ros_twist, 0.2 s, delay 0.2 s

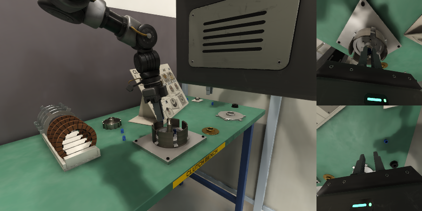R 511 -493 98, -1 1 -100, 16 -99 -1, 26. L 400 -14 101, -17 -11 -98, 55 -83 -1, 12. Base. Camera -59 368 328, 74 -60 -29, -64 -77 -4

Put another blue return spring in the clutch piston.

right_twist: {linear: {x: 0.029, y: -0.103, z: -0.063}, angular: {x: 0.00, y: 0.03, z: -0.61}}
right_gripper: {position: 0.026}
left_twist: {linear: {x: 0.001, y: -0.001, z: -0.056}, angular: {x: 0.00, y: 0.00, z: 0.00}}
left_gripper: {position: 0.000}
cmd_vel: {linear: {x: 0.000, y: 0.000}, angular: {z: 0.00}}
